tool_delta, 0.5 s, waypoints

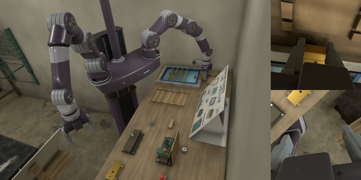R -334 607 540, 0 100 0, -82 0 -58, 94. L 427 876 1259, 0 100 0, -42 0 -91, 40. Base. Camera 904, -9 59 80, 99 15 0

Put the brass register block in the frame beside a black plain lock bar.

R500500500500500500500 L500500502500500500490 B500500500
